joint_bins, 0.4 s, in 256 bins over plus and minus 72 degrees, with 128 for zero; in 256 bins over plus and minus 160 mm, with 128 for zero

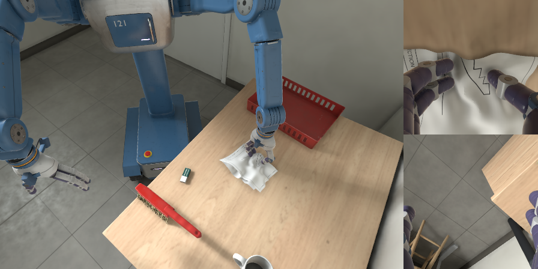R joints 123 0 64 0 -57 -90, 670 -225 199, 2 0 -100, 0 100 0, 126, tips 0 -75 146, 12 74 147, -12 74 147. L joints 116 29 82 -23 -30 -152, 554 419 31, 3 1 -100, 82 57 3, 37, tips 0 28 145, 12 -27 146, -12 -27 147. Torso joints 590. Camera 997 153 799, -60 6 -80, 13 99 -2

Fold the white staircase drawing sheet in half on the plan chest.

128 128 128 128 128 128 255 128 128 128 128 128 128 128 128 128 122 126 122 135 126 122 77 128 128 128 128 128 128 128 128 128 128
